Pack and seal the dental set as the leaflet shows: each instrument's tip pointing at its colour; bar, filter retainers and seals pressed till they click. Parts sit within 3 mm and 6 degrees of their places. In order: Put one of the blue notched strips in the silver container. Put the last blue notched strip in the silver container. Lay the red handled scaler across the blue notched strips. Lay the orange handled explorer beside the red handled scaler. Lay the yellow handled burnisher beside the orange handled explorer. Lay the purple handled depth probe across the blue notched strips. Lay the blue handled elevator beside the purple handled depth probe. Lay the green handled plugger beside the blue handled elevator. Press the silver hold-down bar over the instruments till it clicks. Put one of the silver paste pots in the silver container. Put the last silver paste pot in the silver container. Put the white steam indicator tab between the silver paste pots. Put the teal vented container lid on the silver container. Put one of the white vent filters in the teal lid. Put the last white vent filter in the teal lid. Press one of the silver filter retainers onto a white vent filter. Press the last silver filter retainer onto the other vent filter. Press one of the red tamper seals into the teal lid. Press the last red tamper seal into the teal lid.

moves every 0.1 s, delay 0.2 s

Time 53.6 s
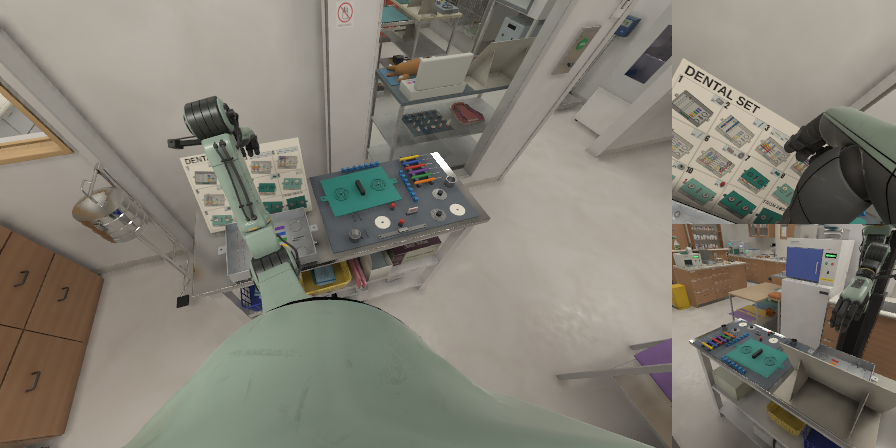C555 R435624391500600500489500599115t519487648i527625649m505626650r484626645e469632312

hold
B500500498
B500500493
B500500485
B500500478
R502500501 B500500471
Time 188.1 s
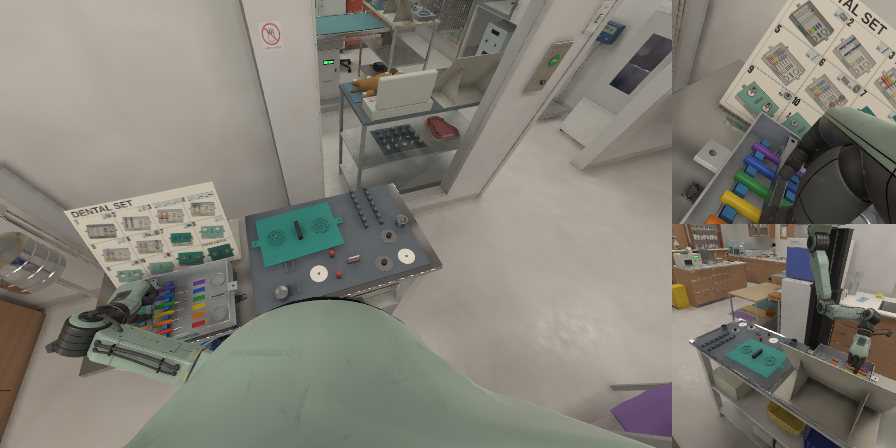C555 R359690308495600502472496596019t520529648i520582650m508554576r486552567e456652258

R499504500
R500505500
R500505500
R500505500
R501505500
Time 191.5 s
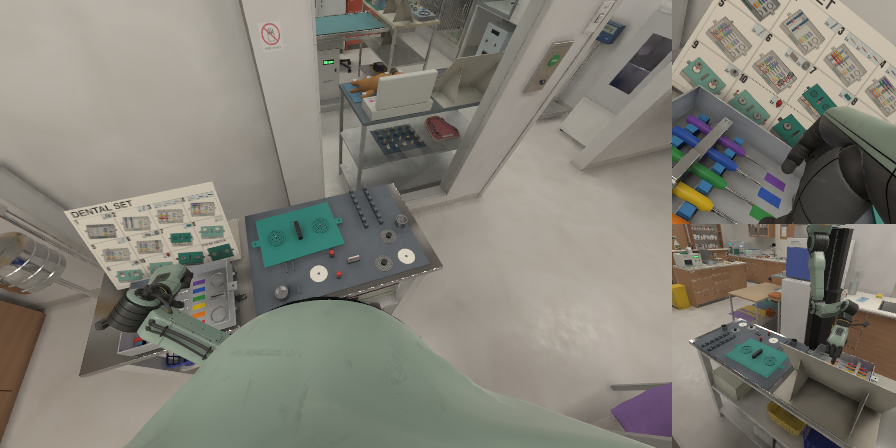C555 R386685319495600502472497596035t520519648i520594650m508552589r487548580e474659259

R550500522500500499500
R550500521
R549501521
R549501521500500499500
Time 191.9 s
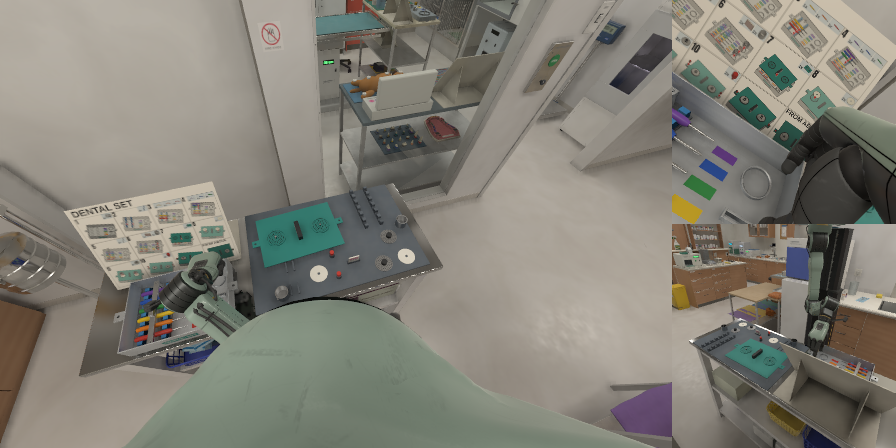C555 R408685329495600502471497596035t520518648i520594650m508552589r487548580e488662256

R549500521
R549500521
R549500521
R550500520500501498500
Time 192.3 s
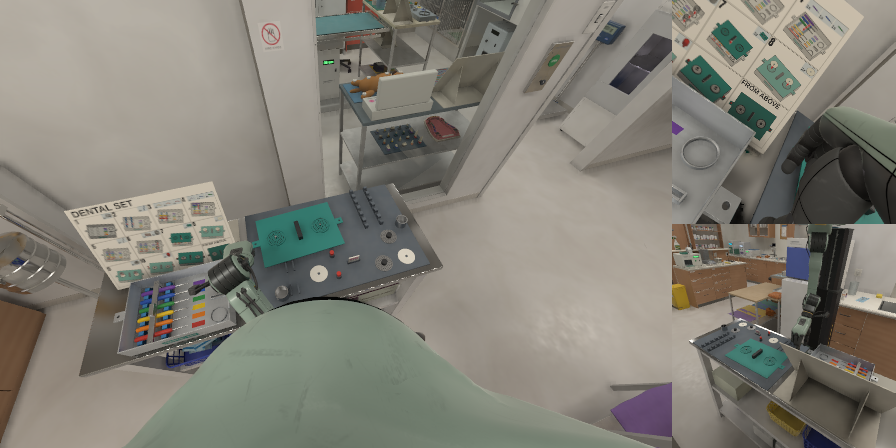C555 R430685338496600501471498596035t520518648i520594650m508552589r487548580e498663252

R549500521
R549500521
R549500521
R549500521500500499500
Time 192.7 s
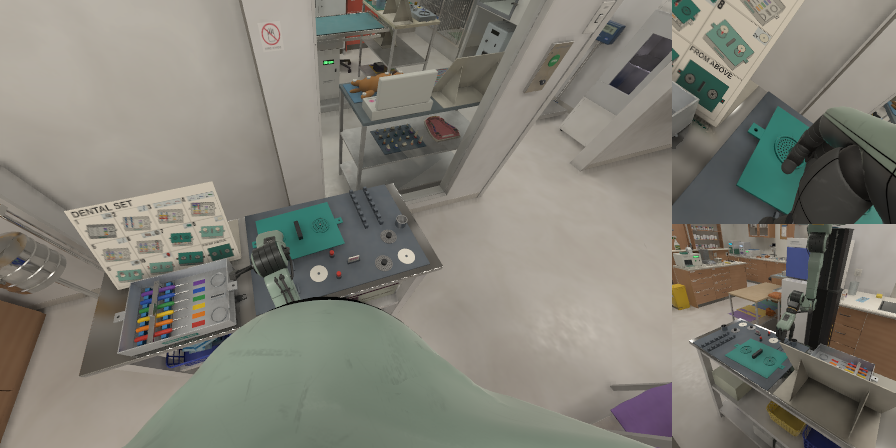C555 R453685348497600501471498596035t520518648i520594650m508552589r487548580e501663249

R549500521
R549500521
R549500522
R549500521500500498500
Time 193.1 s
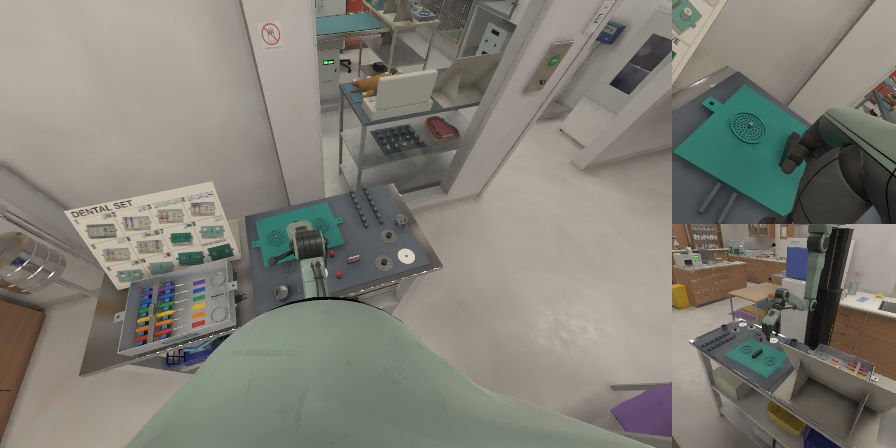C555 R472685356497600501471498596035t520518648i520594650m508552589r487548580e502663251

R549500521
R549500521
R550500521
R550500521
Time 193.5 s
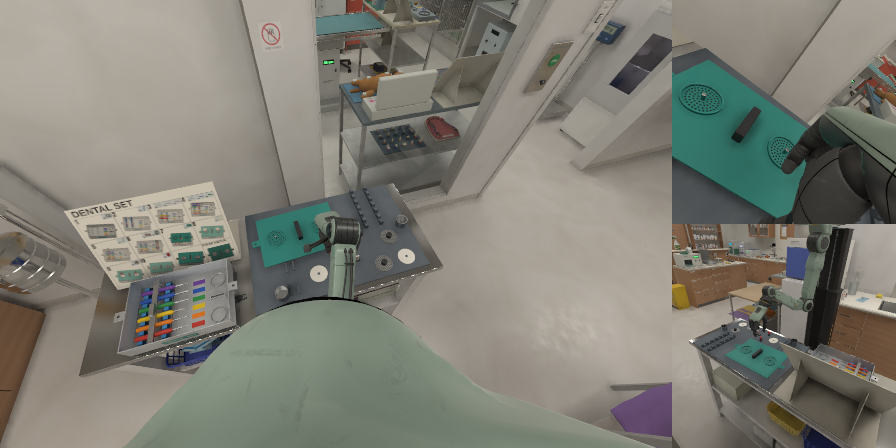C555 R497685367498600501471499596035t520518648i520594650m508552589r487548580e503663259

R549499521
R549499521
R549500521500500498500
R549500521
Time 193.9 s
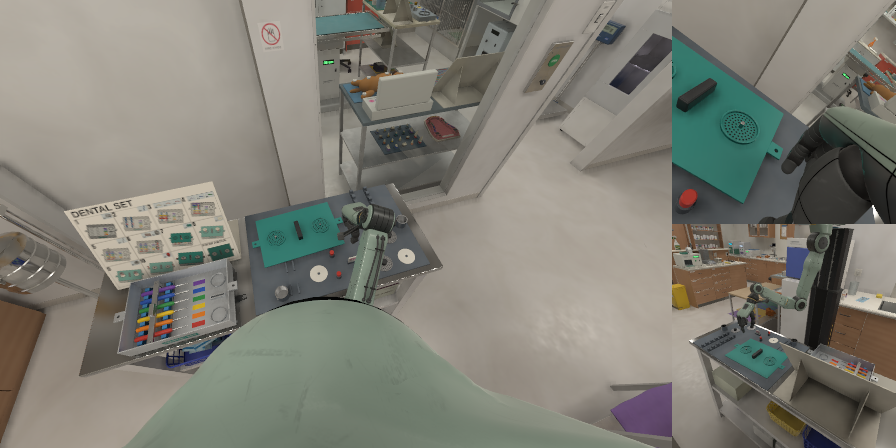C555 R519685376498600500471499596035t520518648i520594650m508552589r487548580e509660271

R549499521
R549499521
R549500521
R549500521
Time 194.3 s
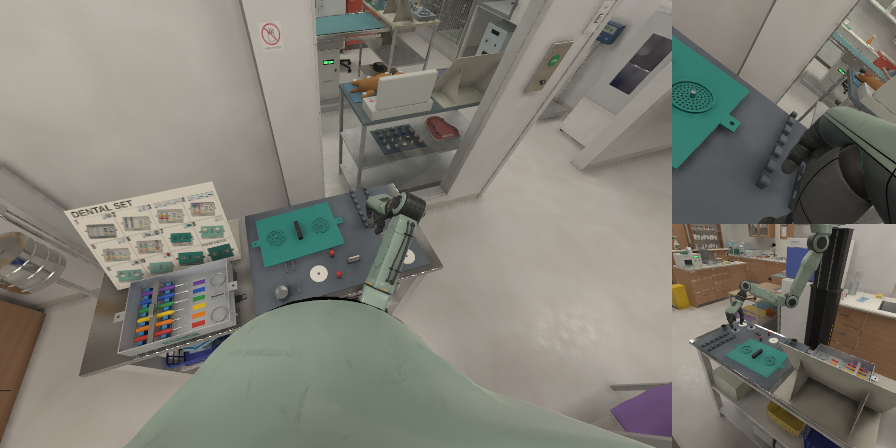C555 R541685386499600500470500596035t520518648i520594650m508552589r487548580e519655283

R547501519
R543504518
R530510513
R518514508
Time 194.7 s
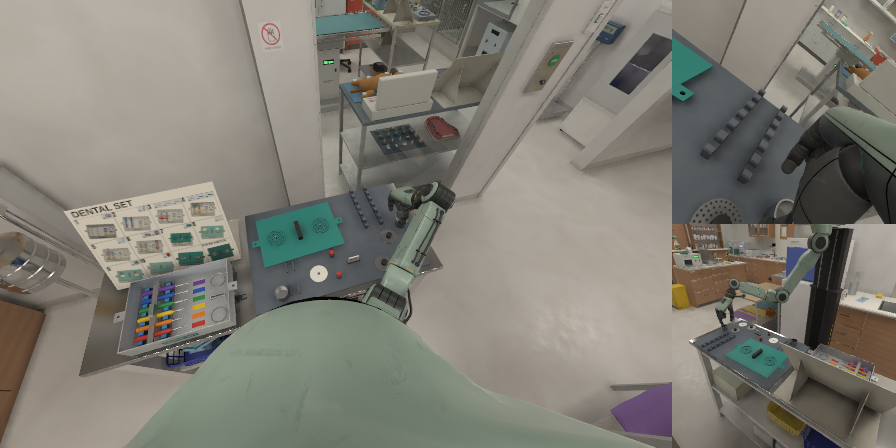C555 R563686395499600500470500596035t520518648i520594650m508552589r487548580e531647294

R507510503
hold
R499500500500500499500
R499500500
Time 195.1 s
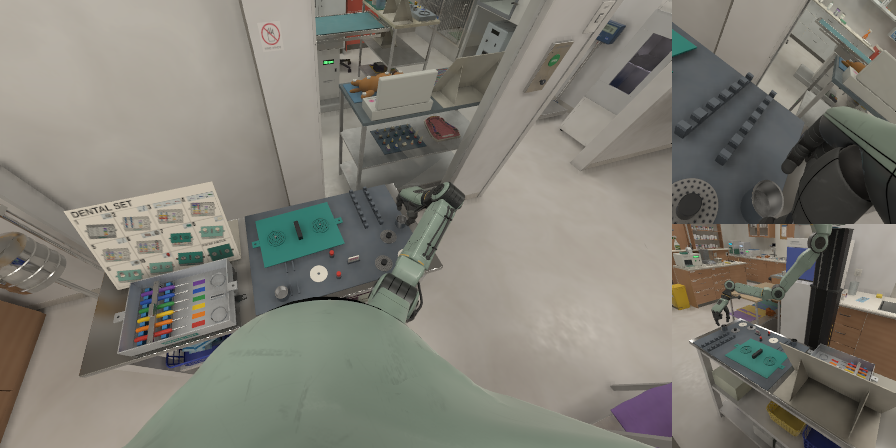C555 R570690398499600500471500596035t520518648i520594650m508552589r487548580e537642299

R499501500
R499509499
R499516498
R499516498
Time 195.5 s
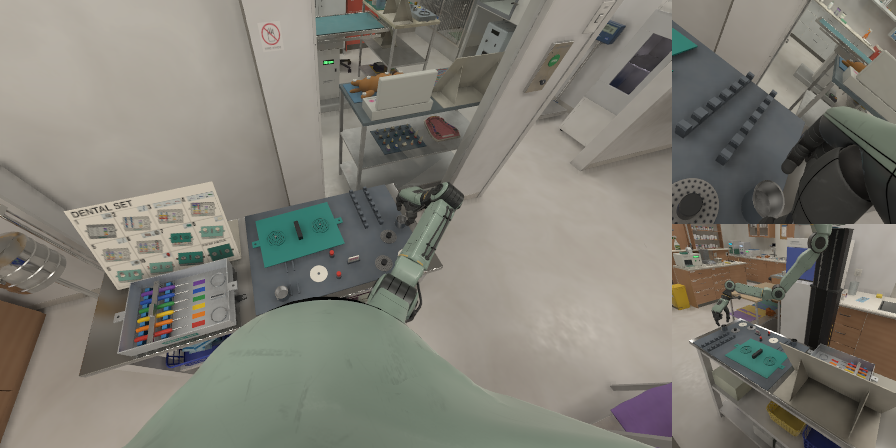C555 R570690398500600500471500596035t520519648i520594650m508552589r487548580e537642299

R500512499
R500507500
hold
hold
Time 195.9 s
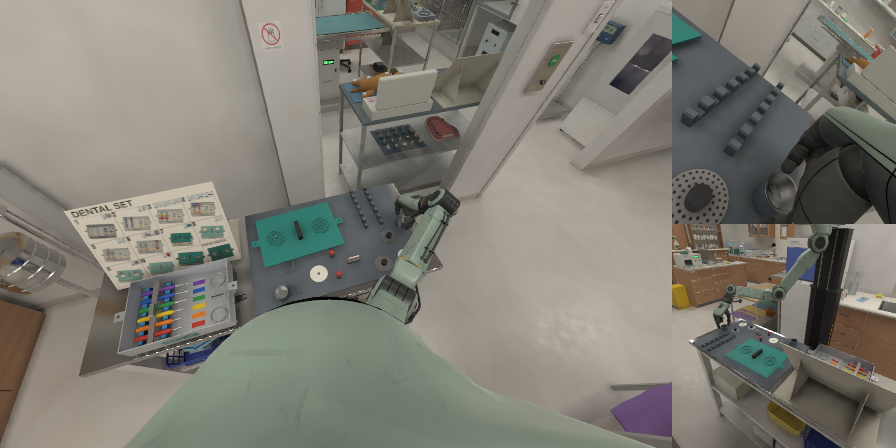C555 R570697397500600500471500596035t520518648i520594650m508552589r487548580e536643298

hold
Rt500503500i500496500
Rt500507500i500493500
Rt500510500i500490500
Rt500502500i500498500
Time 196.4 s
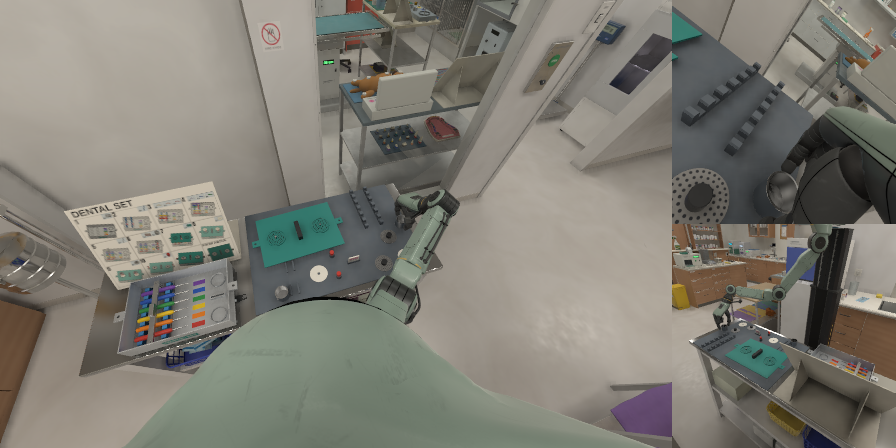C555 R570697397500600500471500596033t520520648i520592650m508552589r487548580e536643298

Rt500505500i500494499m500500498r500500498
Rt500509499i501490498m500500496r500500496
Rt501513498i502487498
Rt501513498i502488498m500500496r500500496
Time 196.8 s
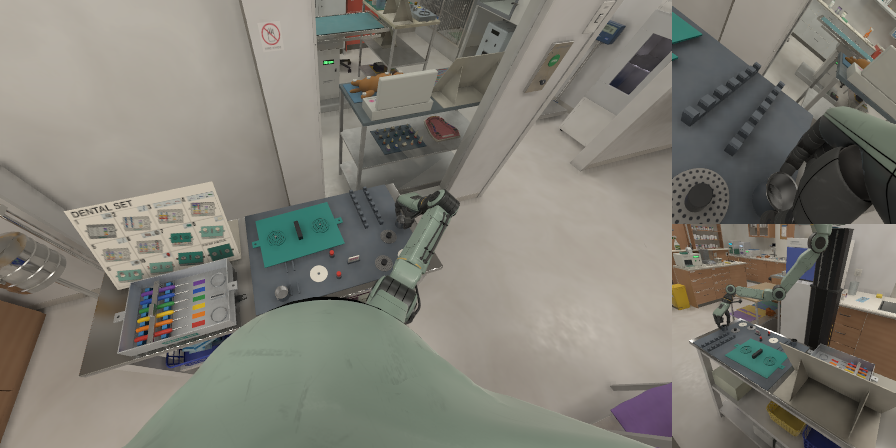C555 R570697397500600500471500596024t520525649i520586650m508552588r487548579e536643298

R500494500i501488498m500500496r500500497
R500484500m500500496r500500497
R496473499m500500496r500500497
R488465496t501513497m500500496r500501497
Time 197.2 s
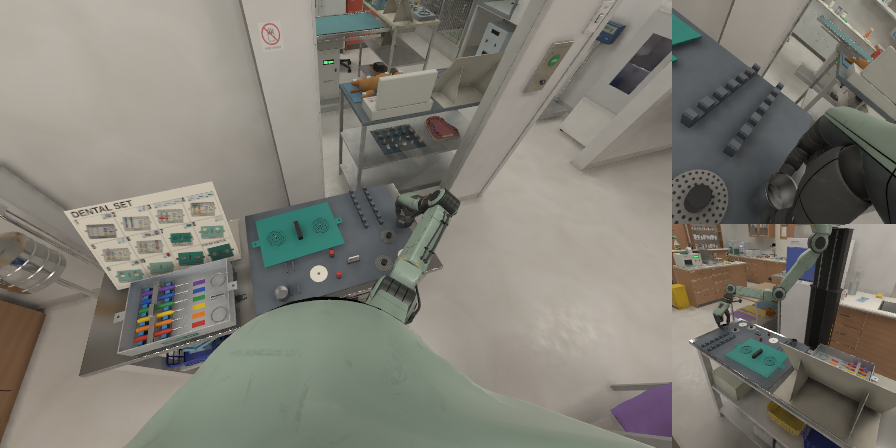C555 R569695397500600500471500596022t520527649i520584650m508552583r487549574e536643298

R476467491500498500500
R463477487500496500500m500500497r500501497
R455488484499495500500
R451495483499494500500t501512498i502487497m500501498r500501498
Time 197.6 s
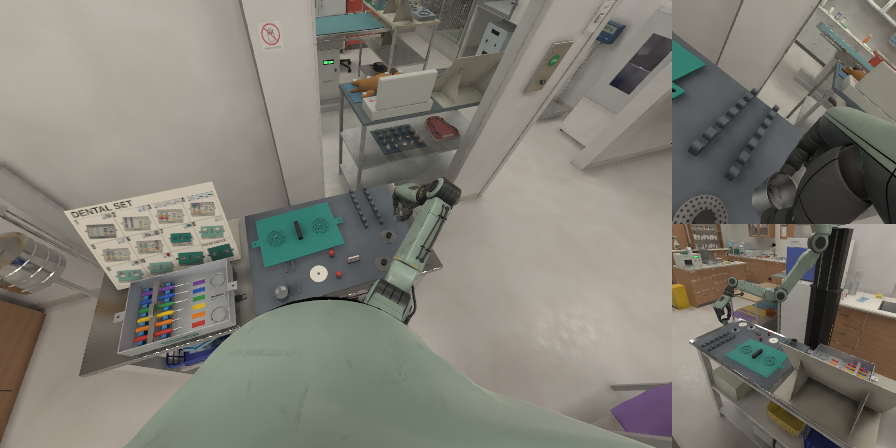C555 R564683395500600501470499595022t520527649i520585650m508552579r487549571e533645296

R450499482499494501500
R450501482499494501500m500502499r499502499
R451501482499494501500
R450501482499494501500
